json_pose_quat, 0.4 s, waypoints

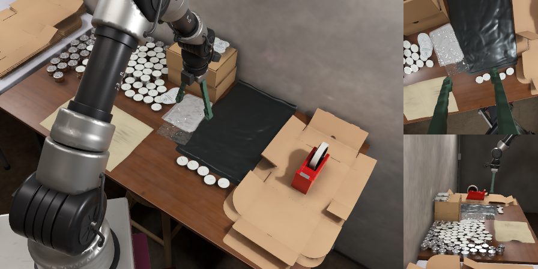R 488 -333 182, 5 -4 -100, -75 -66 -1, 96. Camera -337 -128 1042, 63 -18 -76, -20 -98 7
{"arm": {"position": [0.488, -0.333, 0.182], "rotation": [0.007, 0.912, -0.410, 0.030], "gripper": 0.096}}

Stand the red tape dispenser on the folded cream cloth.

{"arm": {"position": [0.411, -0.467, 0.181], "rotation": [0.018, 0.910, -0.412, 0.044]}}
